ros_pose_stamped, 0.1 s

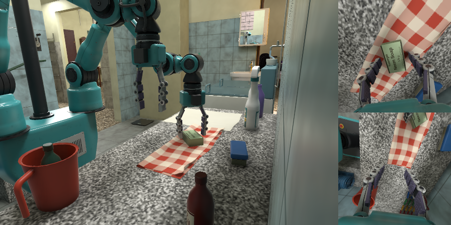R 517 6 189, 0 0 -100, 100 0 0, 60. L 563 206 38, 0 0 -100, 73 69 0, 80. Camera 835 -479 317, -46 85 -26, 88 47 -3
right_pose: {position: {x: 0.5166, y: 0.0060, z: 0.1885}, orientation: {x: 0.708, y: 0.706, z: 0.000, w: 0.000}}
right_gripper: {position: 0.0603}
left_pose: {position: {x: 0.5631, y: 0.2058, z: 0.0379}, orientation: {x: 0.396, y: 0.918, z: -0.002, w: 0.000}}
left_gripper: {position: 0.0799}

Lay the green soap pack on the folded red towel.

right_pose: {position: {x: 0.5162, y: 0.0059, z: 0.1888}, orientation: {x: 0.708, y: 0.706, z: 0.000, w: 0.001}}
left_pose: {position: {x: 0.5567, y: 0.2100, z: 0.0932}, orientation: {x: 0.396, y: 0.918, z: -0.002, w: 0.000}}
